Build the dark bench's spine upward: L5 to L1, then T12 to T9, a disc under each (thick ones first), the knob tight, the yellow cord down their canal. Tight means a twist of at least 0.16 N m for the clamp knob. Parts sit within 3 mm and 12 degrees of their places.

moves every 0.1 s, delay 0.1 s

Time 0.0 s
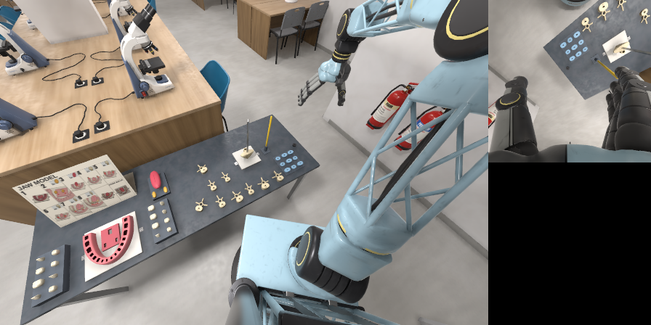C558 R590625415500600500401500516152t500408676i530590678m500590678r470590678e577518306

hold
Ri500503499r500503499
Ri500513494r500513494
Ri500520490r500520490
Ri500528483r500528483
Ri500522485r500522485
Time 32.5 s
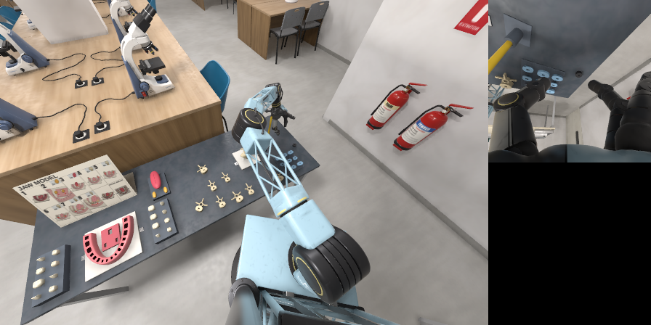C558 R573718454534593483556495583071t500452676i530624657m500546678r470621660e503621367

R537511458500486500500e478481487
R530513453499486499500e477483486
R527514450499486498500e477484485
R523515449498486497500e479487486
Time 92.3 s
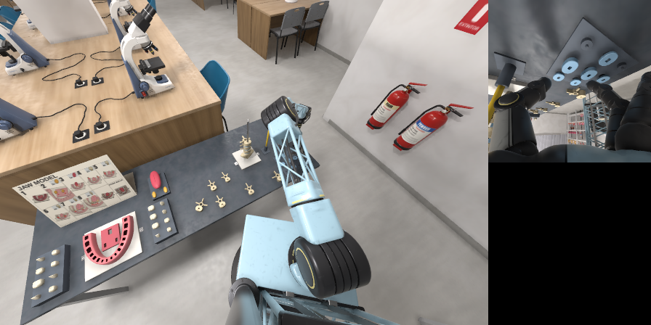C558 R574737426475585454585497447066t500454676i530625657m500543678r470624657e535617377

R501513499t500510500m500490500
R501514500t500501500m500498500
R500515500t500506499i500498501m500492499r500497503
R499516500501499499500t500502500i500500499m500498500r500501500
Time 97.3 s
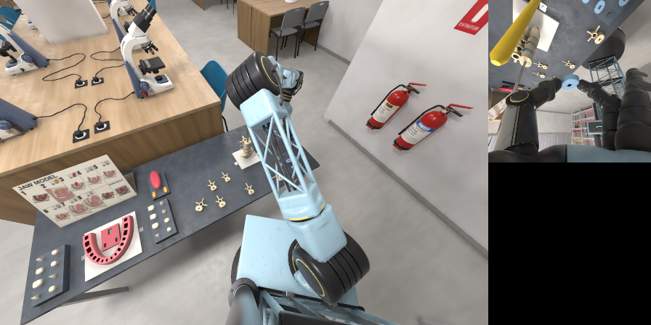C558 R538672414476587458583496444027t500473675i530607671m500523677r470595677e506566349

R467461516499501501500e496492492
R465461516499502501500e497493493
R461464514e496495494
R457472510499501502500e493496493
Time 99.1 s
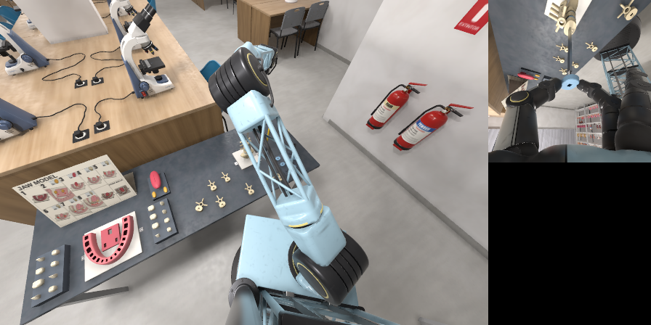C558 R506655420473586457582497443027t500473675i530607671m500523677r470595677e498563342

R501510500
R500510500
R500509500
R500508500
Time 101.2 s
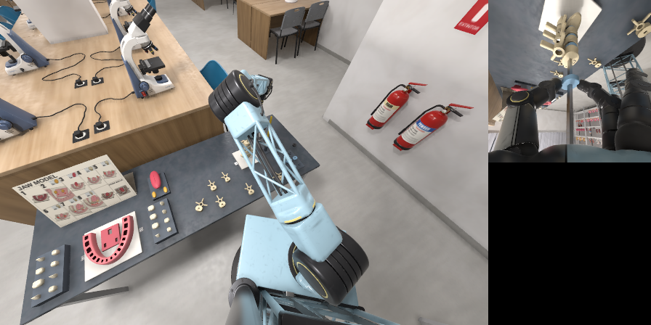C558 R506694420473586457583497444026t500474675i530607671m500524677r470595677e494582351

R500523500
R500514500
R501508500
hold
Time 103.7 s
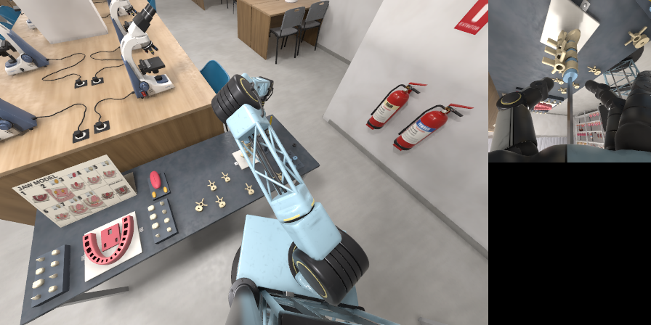C558 R511686426479591465582497443059t500458676i530621660m500540678r470624657e494580350

R530465494509496492500
R541479487506492494500i500503497
R548495483502489496500e502487493
R548505479500488497500i500503497e504494499
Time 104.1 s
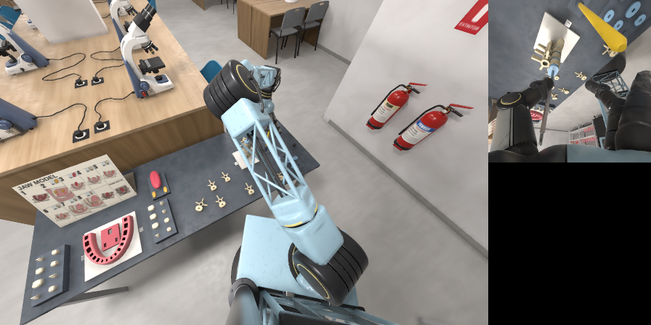C558 R529679421490595470589495454059t500458676i530619662m500540678r470625657e493569344

R545514475498487498500i500503497e506497502
R543518473498485499500i500503497e506499504
R539522471497484499500i500503497
R534525469496483499500i500503497
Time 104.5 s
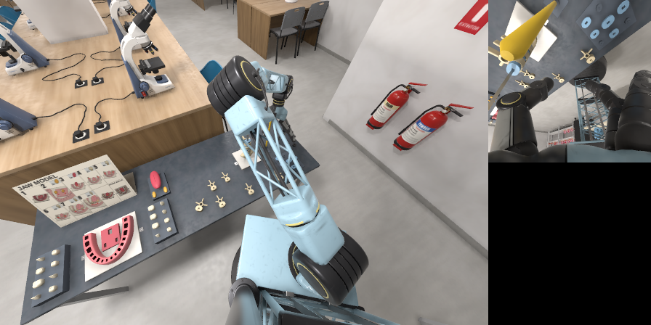C558 R545686410496594466596494471059t500458676i530617663m500540678r470625657e496568345

R528528469495482499500i500503497
R523530470495482499500i500504496
R517532471496482498500e491512501
R512533472496481498500i500506495e487514500
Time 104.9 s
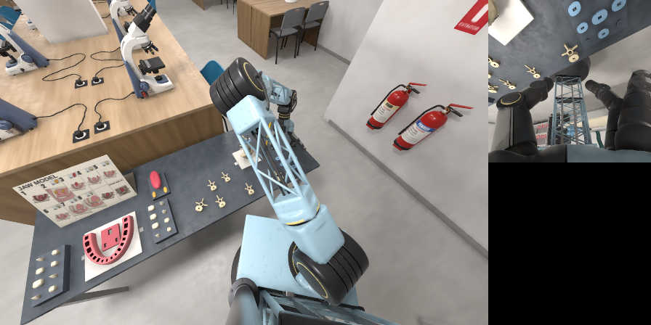C558 R556699397507592461600492498059t500458676i530615665m500540678r470625657e496570346

R508534474496481498500e485516500
R505535477496482498500
R503537478496482498500i500505496
R502538479496482498500i500505496
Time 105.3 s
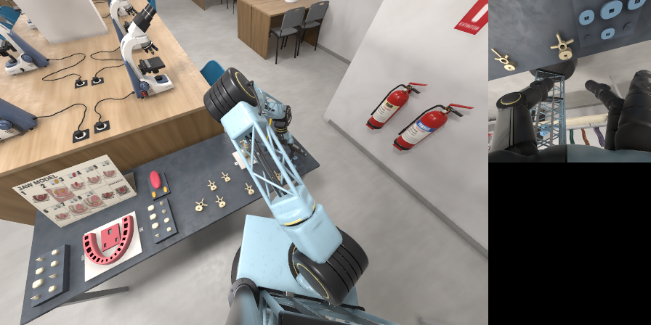C558 R559716386521589459595491530059t500458676i530619662m500540678r470625657e490577347

R500539481496482498500i500505496
R499539484497482498500i500504496e480527499
R500536486498485498500i500503497e482526499
R500531489498488498500e487522500
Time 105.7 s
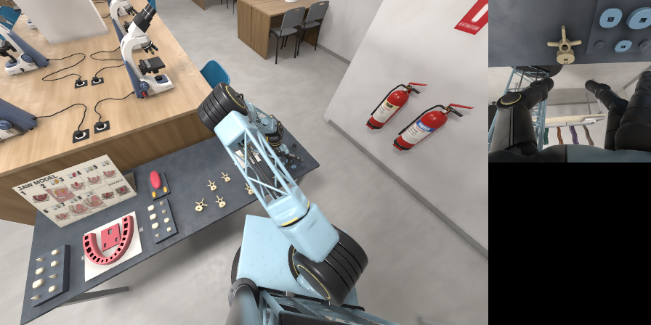C558 R560731379533586461586491550059t500458676i530623658m500540678r470625657e483588347

R500522494499492498500
R499514497500496499500
hold
R500501500
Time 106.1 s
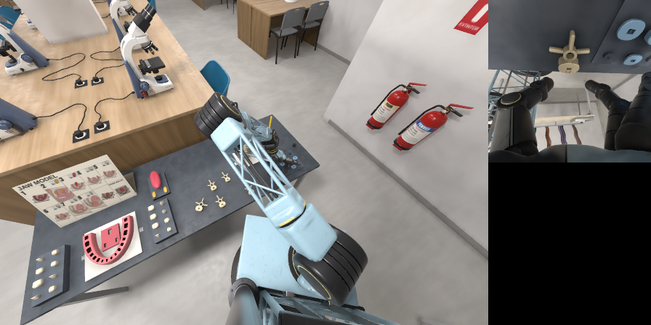C558 R559738378537585462582490557059t500458676i530624657m500540678r470625657e481593347

hold
hold
hold
R501508500
R501516501
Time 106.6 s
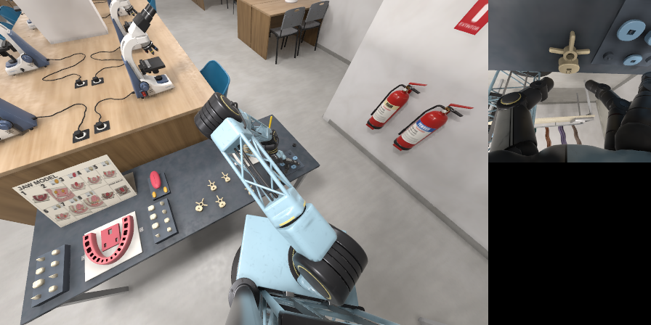C558 R560740378537585462582490557059t500458676i530624657m500540678r470625657e481594348

R501521501
R500520501
R500515500
R500508501
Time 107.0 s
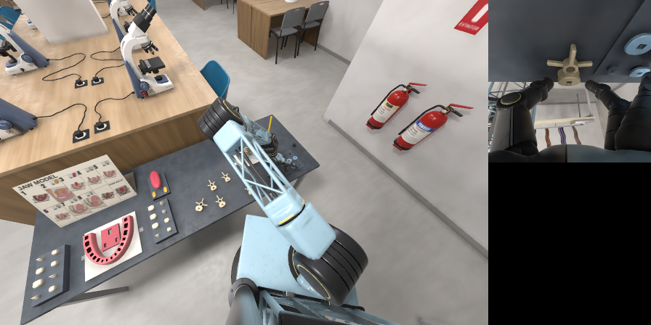C558 R560747378537585462582490557059t500458676i530624657m500540678r470625657e482600350

R500504500
hold
R500500500
hold
hold
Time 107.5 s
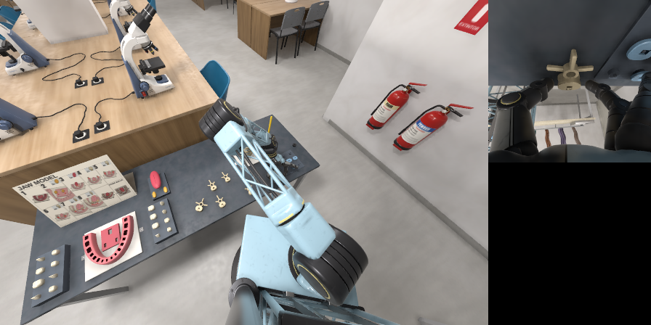C558 R560748378537585462582490557059t500458676i530624657m500540678r470625657e482601351

hold
R500499500t500504500m500497500
Rt500507500m500493500
R500499500t500510500m500490500
Rt500512500m500489500
Rt500503499m500497499r500500501
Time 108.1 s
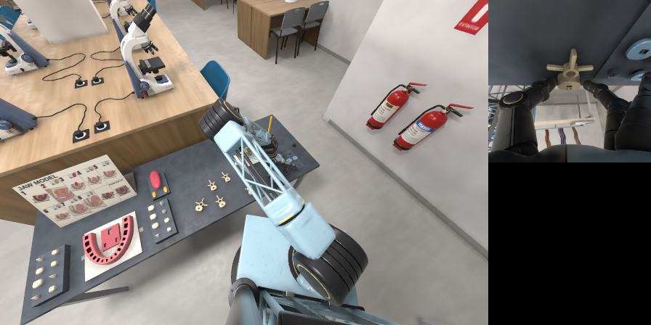C558 R560748378537585462582490557042t500466676i530624657m500532678r470625657e482601351

R501499500t500506498i500496504m500491497r500496504
R501496500t500510497i500493506m500483495r500493506
R500492499t500513496i500493506m500480494r500493506
R500484500i500492506r500492506
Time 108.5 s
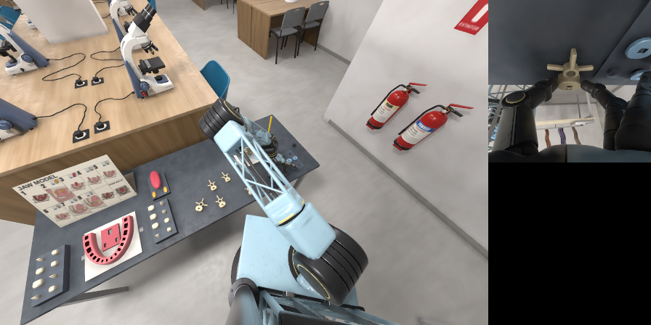C558 R560746378537585462582490557039t500467676i530619662m500530677r470619662e482599350

R500477500t500514496i500492506m500481494r500492506
R500474500i500492506m500481495r500492506e497482491
R499475499i500492505r500492505e497484491
R499481500i500492505r500492505e498488493
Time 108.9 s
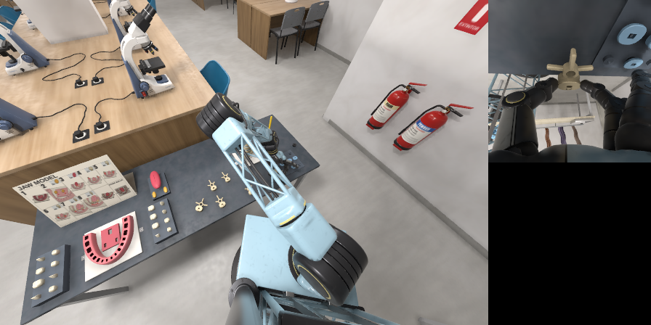C558 R559737378537585463582490557039t500467675i530611668m500530677r470611668e481591347

R501488500i500493504r500492505e499493496
Ri500492504r500492505
R500499500
R500500500i500494503
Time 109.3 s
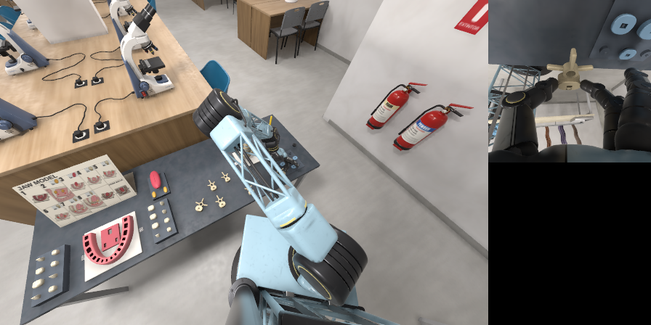C558 R560732378537585463582490557039t500467675i530601673m500530677r470601674e481589346

Ri500494503
hold
hold
R497489504
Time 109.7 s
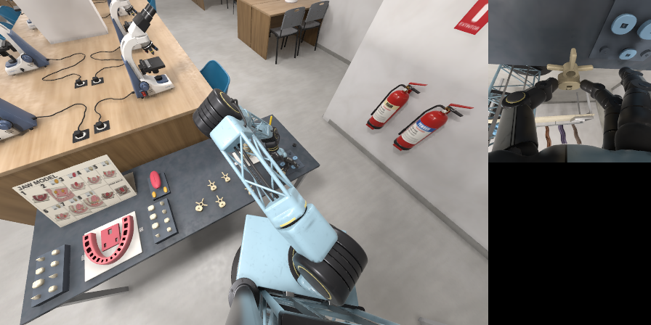C558 R560732378537585462582490557039t500467675i530595676m500530677r470599675e481589346

R493478508
R489467512500501501500
R486460515
R484455517501502500500e497476484
